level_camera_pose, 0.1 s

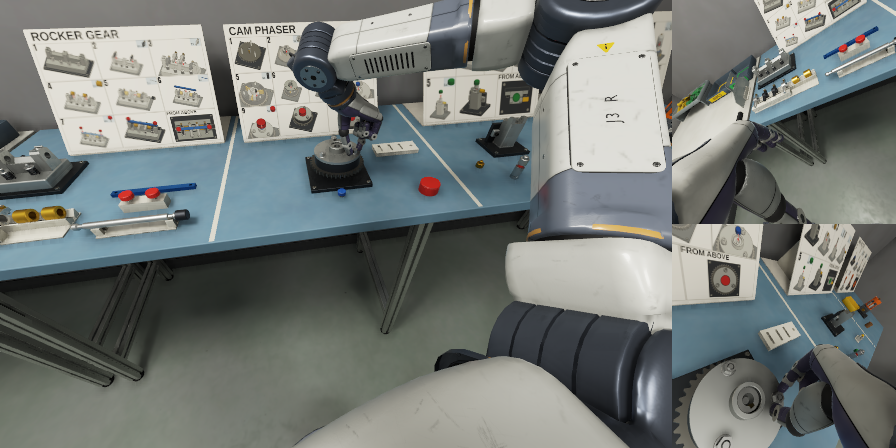R 44 303 543, 0 100 -1, 78 0 63, 7, tips 15 31 124, 16 61 125, 7 45 62, -10 43 56, -22 42 51. L -522 220 18, 0 100 0, 51 0 -86, 96, tips 15 12 123, 21 -106 124, 4 -106 125, -13 -107 122, -28 -104 102. Base. Head -31 46. Camera 384, 0 72 70, 100 0 0
R511576386500600499578500563007t500500500i500500500m500500500r500500500l500500500 L369555254500600500551500414096t500500500i500500500m500500500r500500500l500500500 B500500500 E500500

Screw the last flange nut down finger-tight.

R511576386500600499542501591008t500499500i499501500m500499505r500500503l500500502 L370555255500600500551500414096
